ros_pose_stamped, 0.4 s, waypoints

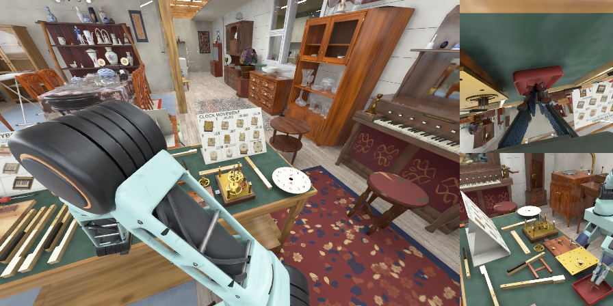R 508 348 41, 80 17 -57, -21 98 0, 6. Base. Camera 2 103 603, 76 -30 -58, -37 -93 0
pose: {position: {x: 0.5083, y: 0.3478, z: 0.0414}, orientation: {x: -0.092, y: 0.882, z: 0.050, w: 0.460}}
gripper: {position: 0.0057}
base: {forward: 0.0000, left: 0.0000, turn_left: 0.000}

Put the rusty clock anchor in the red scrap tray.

pose: {position: {x: 0.5083, y: 0.3478, z: 0.0416}, orientation: {x: -0.092, y: 0.882, z: 0.050, w: 0.460}}
gripper: {position: 0.0220}
base: {forward: -0.0002, left: 0.0000, turn_left: 0.000}
